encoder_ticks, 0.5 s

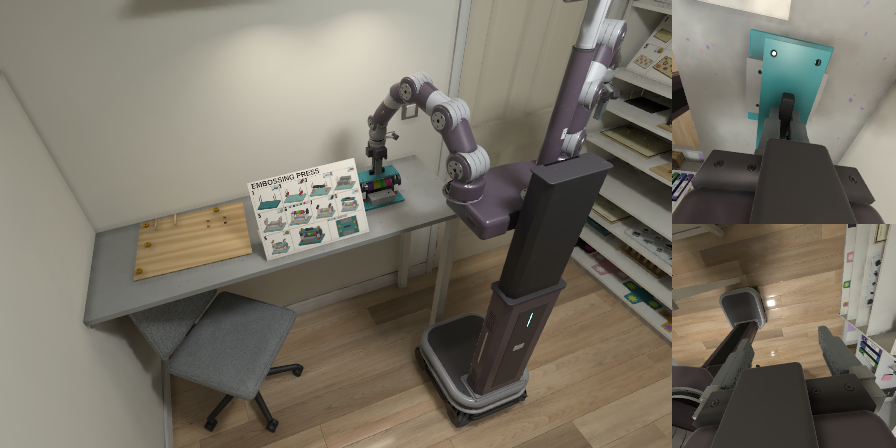R joints 59 7 8 114 0 52 -59, 230 -469 328, 0 -1 -100, 0 -100 1, 94. L joints 14 37 26 79 0 38 75, 496 301 142, 0 0 -100, 100 -1 0, 15. Torso joints 906. Base. Camera -841 912 1094, 73 -23 -65, -34 -94 -5
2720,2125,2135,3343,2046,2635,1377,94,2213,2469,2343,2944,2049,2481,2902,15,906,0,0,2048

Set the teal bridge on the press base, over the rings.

2720,2125,2135,3343,2046,2634,1376,94,2213,2474,2347,2944,2048,2474,2903,0,906,0,0,2048
